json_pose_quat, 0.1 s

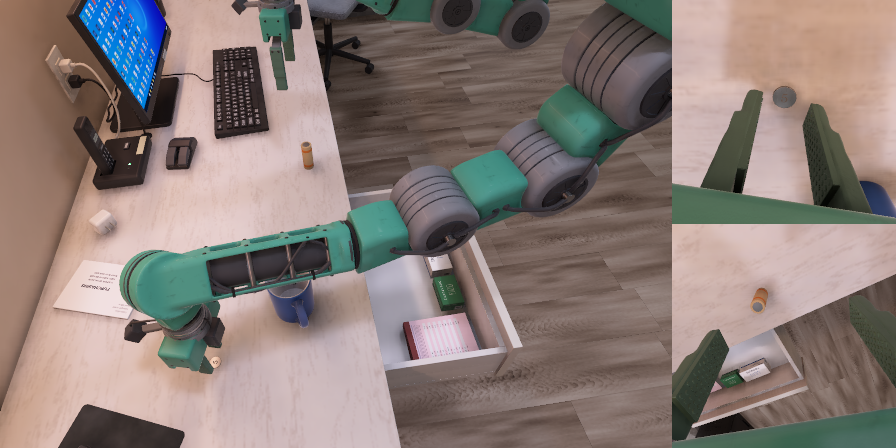R 497 -105 406, 0 0 -100, 0 -100 0, 104. L 572 455 196, 0 0 -100, -6 -100 0, 34. Base. Camera 303 727 899, 8 -63 -77, -100 -7 -5
{"right": {"position": [0.497, -0.105, 0.406], "rotation": [0.000, -1.000, 0.000, 0.000], "gripper": 0.104}, "left": {"position": [0.572, 0.455, 0.196], "rotation": [0.001, -1.000, 0.031, -0.002], "gripper": 0.034}, "base": [0.000, 0.000, 0.000]}

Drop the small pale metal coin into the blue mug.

{"right": {"position": [0.497, -0.106, 0.406]}, "left": {"position": [0.572, 0.455, 0.192]}}
